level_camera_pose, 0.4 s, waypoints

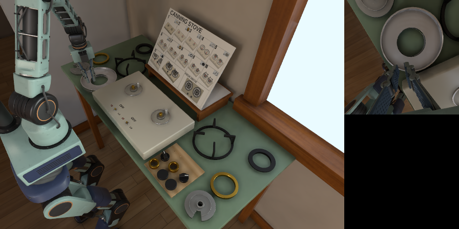R -402 809 954, 1 100 0, 90 0 45, 18. Base. Camera 895, 1 75 66, 100 -1 0
R400702489501600500590500545018 B500500500

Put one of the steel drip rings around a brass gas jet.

R387710491500600500578501562018
